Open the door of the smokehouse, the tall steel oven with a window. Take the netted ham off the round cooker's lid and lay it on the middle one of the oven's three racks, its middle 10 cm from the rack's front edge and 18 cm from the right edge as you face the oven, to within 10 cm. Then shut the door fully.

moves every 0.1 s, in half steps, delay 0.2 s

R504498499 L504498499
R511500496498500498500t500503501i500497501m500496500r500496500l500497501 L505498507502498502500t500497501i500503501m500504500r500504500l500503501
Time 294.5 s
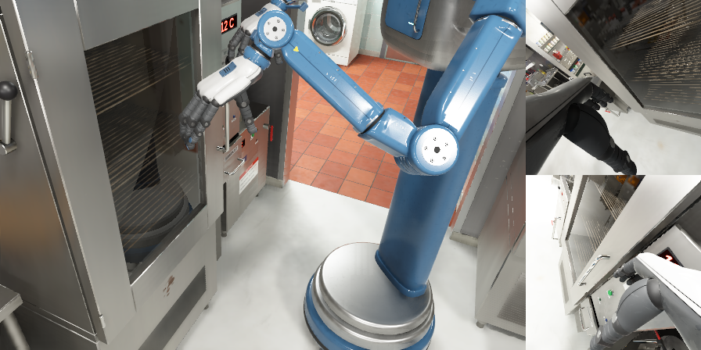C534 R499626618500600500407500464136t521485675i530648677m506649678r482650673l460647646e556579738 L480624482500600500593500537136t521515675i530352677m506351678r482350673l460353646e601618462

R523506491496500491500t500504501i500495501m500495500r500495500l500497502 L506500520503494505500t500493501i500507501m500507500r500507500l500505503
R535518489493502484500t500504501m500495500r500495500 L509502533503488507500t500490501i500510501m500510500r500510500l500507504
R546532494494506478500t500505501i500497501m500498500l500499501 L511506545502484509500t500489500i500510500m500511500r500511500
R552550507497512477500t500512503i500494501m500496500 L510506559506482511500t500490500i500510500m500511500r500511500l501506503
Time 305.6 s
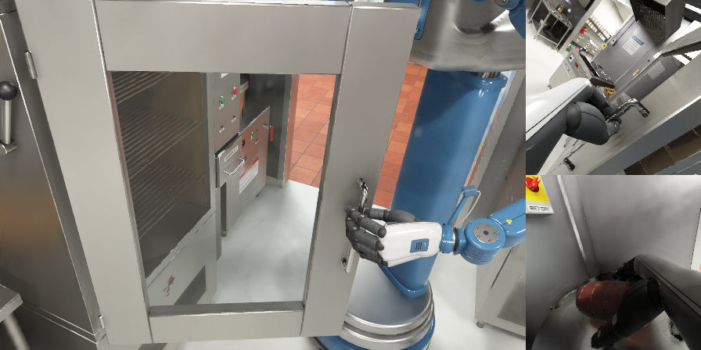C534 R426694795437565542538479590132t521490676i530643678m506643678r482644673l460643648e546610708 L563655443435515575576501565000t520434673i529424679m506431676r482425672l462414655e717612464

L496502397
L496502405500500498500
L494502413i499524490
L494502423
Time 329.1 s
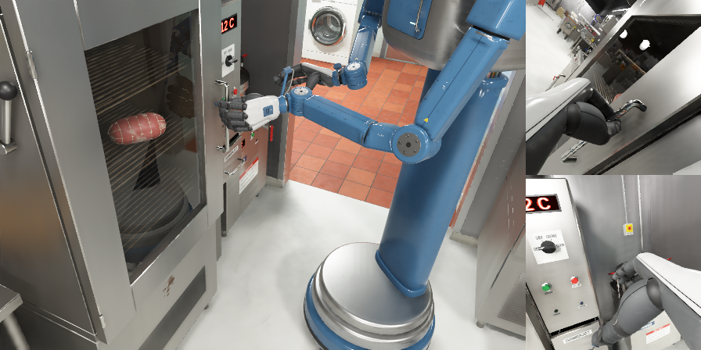C534 R529666649424562481454467582128t521492677i530641678m506641678r482642672l462637651e622606735 L471655589408514537538500593000t523436674i527422680m506436675r482428673l461415654e619646521

Lt500501500i500499500m500499500r500499500
Ll500499500
Lt500501500i499498500m500498500r500499500l500498500
L491498502m500498500l500498500
Lt500503500i499496500m500496500r500497499l500496500
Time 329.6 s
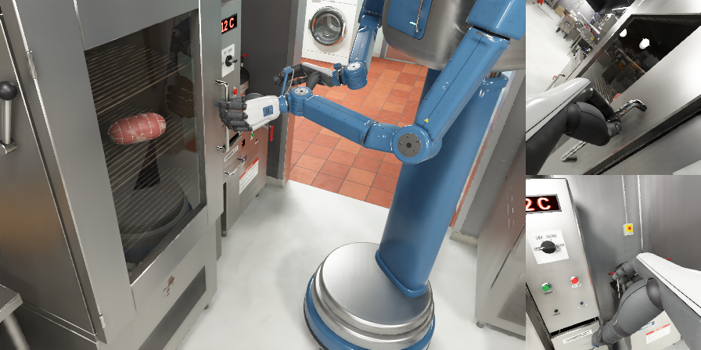C534 R529666649424562481453467582128t521492677i530641678m506641678r482642672l462637651e622606735 L471655589409514538539500592000t523437674i527422679m506435675r482425674l461414654e619646520

Lt499509501i500491499m500491501r500492499l500493500
Lt498516502i501485500m500488501r500490499l500490500
Lt498519503i503483499m500482503r501488499l500489500
Lt499517502i504481500m500483502r501488500l500488500
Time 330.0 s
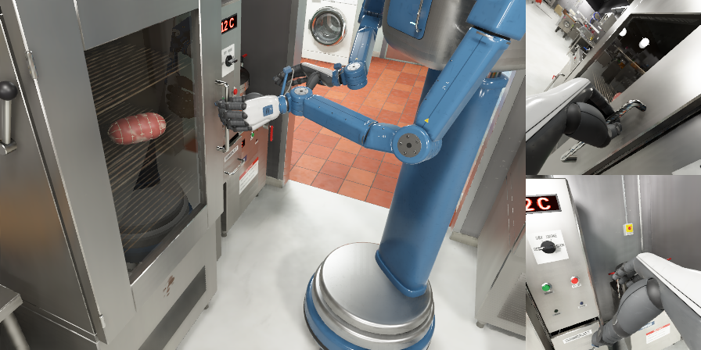C534 R529666649424562481454467582128t521492677i530641678m506641678r482642672l462637651e622606735 L470655589409515539539500592001t523445675i526419677m506427676r482418673l461406655e619646520

Lt499517502i504477500m499482502r500488500l500488501
Lt500522501i504478499m499485500r500489500l500489500
Lt500526500i503479499m500487500r500489500l500490500
Lt501524500i502486500m500492500r500493500
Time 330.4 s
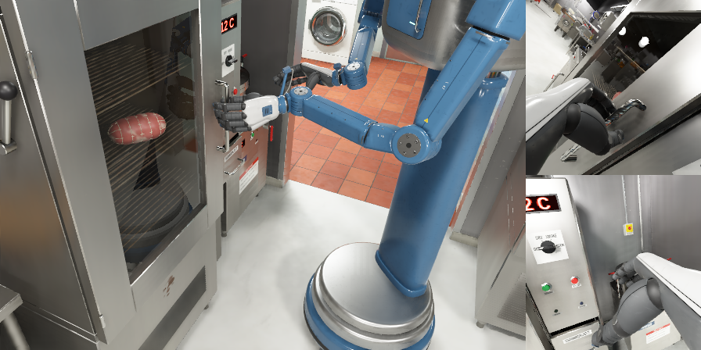C534 R529666649424562481453467582128t521492677i530641678m506641678r482642672l462637651e622606735 L470655589409515539540500592038t521460676i531397676m506405678r482403672l461391655e618646520

Lt501519500i501493501l500497500
L500498500t500497501i499498503l500506500
L508498493i498505503l500506500
L519498486i498510502l500506500
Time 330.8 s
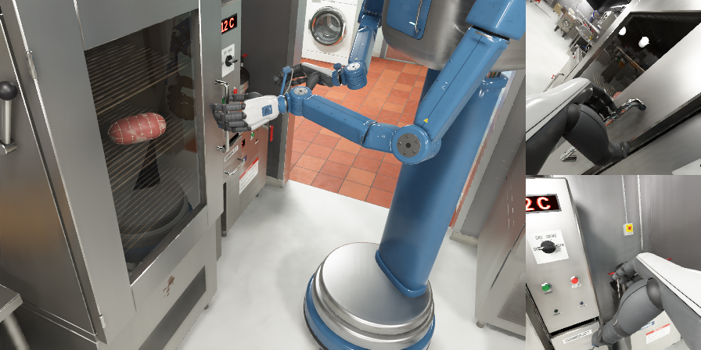C534 R529666649424562481454467582128t521492677i530641678m506641678r482642672l462637651e622606735 L470655590409515539539500592070t521483676i532387676m506397678r482396672l461387655e619646520

L540500476t500494500l500503500
L560498470t500495500i499503500
L572498469t500499500
L575498467t501493499i500503500m500502500e552506458
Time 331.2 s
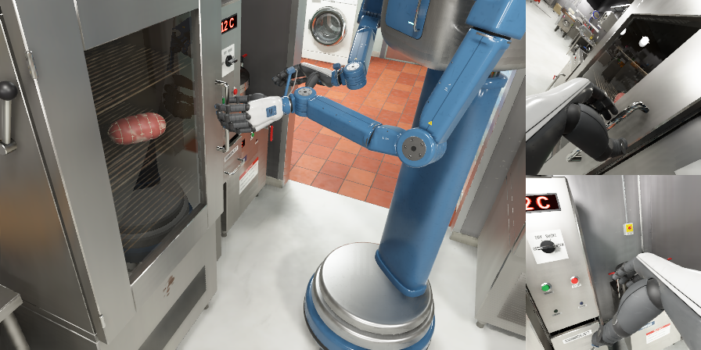C534 R528666649424562481453467582128t521492677i530641678m506641678r482642672l462637651e622606735 L475655587410516540540500592056t521474677i530396678m506397678r482396672l461393655e622647517

L570500470t500499500i500501500m500499500e548504459
L561500472t500497500m500501500e545504465
L550500478t499502500i500500501m500499500
L541500480t500501500
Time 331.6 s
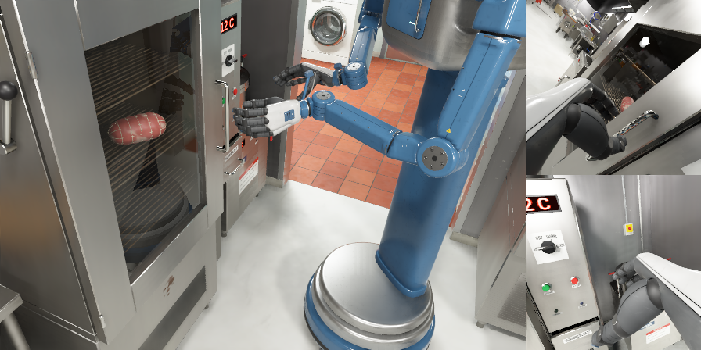C534 R529666649424562481453467582128t521492677i530641678m506641678r482642672l462637651e622606735 L492655580410516540540500592051t522470676i530397678m506397678r482396672l461393655e637649507

L525498487i500501500
hold
hold
hold
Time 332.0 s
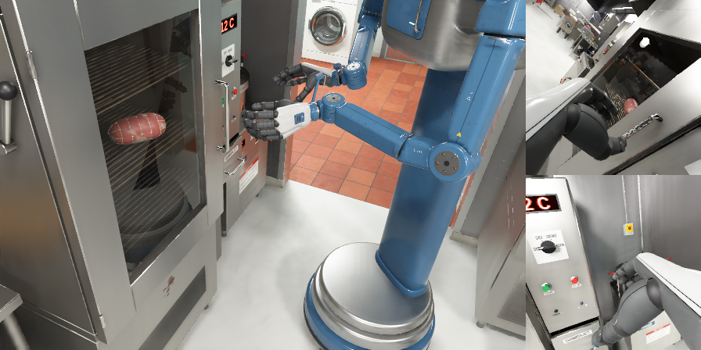C534 R529666649424562481453467582128t521492677i530641678m506641678r482642672l462637651e622606735 L497655578410516540540500592052t521470676i530397678m506397678r482396672l461393655e642649504

hold
hold
hold
hold
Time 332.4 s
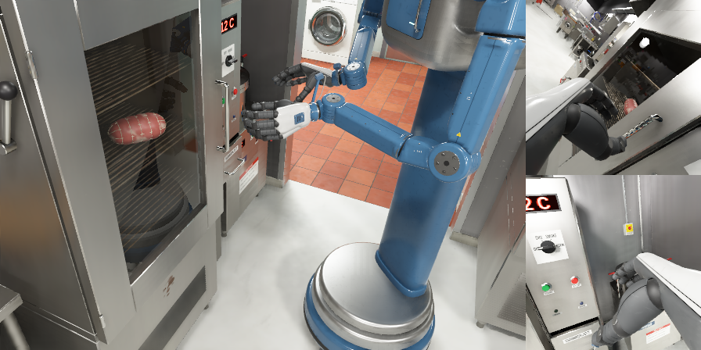C534 R529666649424562481453467582128t521492677i530641678m506641678r482642672l462637651e622606735 L497655578410515540540500592052t521470676i530397678m506397678r482396672l461393655e642649504

hold
hold
hold
hold
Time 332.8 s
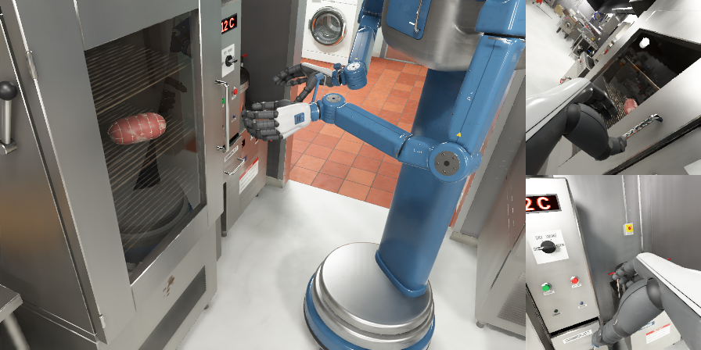C534 R529666649424562481453467582128t521492677i530641678m506641678r482642672l462637651e622606735 L497655578410515540540500592052t521470676i530397678m506397678r482396672l461393655e642649504

done
